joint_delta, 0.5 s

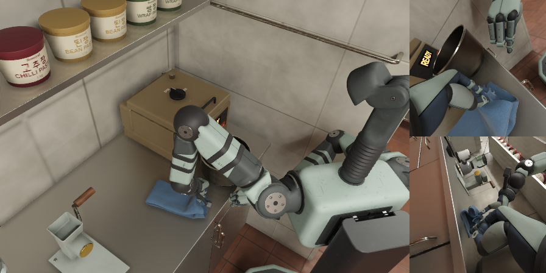R joints 69 -1 59 113 -17 41 -130, 247 238 49, 28 48 -83, -6 87 49, 0, tips 18 37 68, 14 40 104, 5 37 63, -8 34 56. L joints 147 37 -53 136 -41 -3 -100, 284 353 68, -4 3 -100, -78 62 5, 0, tips 14 -29 105, 16 -44 106, 5 -38 53, -8 -36 47. Torso joints 773. Camera -389 519 1086, 69 -17 -71, -19 -98 5

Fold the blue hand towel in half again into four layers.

Rt500500501i500499500m500500500r500500501 L559469453448472394546500t500481493i501518492m500500500r500500500
